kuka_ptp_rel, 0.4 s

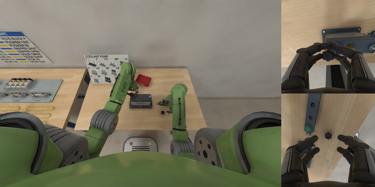R joints 4 -35 57 88 54 -141 -150, 381 -221 144, 0 0 -100, -94 -35 0, 48, tips 18 -32 146, 18 32 147, -18 32 147, -18 -32 147. L joints -17 -15 83 35 133 130 -125, 491 72 194, -1 0 -100, -9 -100 0, 0, tips 18 11 142, 18 -4 139, -18 -22 146, -18 24 146. Torso joints 840. Base. Head 0 60. Camera 100 0 850, 50 0 -87, 0 -100 0

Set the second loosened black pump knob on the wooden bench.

L: PTP_REL {A1 1.28, A2 -0.47, A3 -3.40, A4 6.10, A5 -2.03, A6 3.51, A7 25.80}
L: SET_thumb({thumb_x 0.0, thumb_y -3.3, thumb_z -1.4})
L: SET_index({index_x 0.0, index_y 3.3, index_z -0.5})
L: SET_middle({middle_x 0.0, middle_y 3.1, middle_z -1.1})
L: SET_ring({ring_x 0.0, ring_y -4.0, ring_z -1.0})
